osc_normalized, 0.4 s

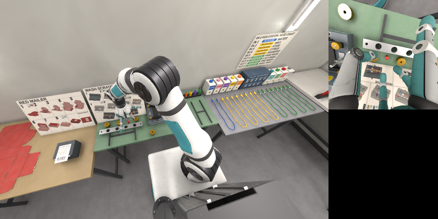R 489 326 144, 0 -1 -100, 67 74 -1, 54, tips 0 -35 146, 108 -35 133, 21 28 146, -21 29 146, -113 -36 129. Base. Head -14 54. Camera 13 171 837, 56 -15 -81, -25 -97 0

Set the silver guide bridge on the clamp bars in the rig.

[-0.007, 0.119, -0.034, -0.004, -0.003, -0.431, 0.31, 0.000, 0.000, 0.000, 0.013, -0.005, -0.013, 0.000, 0.000, 0.000, 0.000, 0.000, 0.000, 0.000, 0.000, 0.000, 0.000, 0.000, 0.000, 0.000, 0.000]
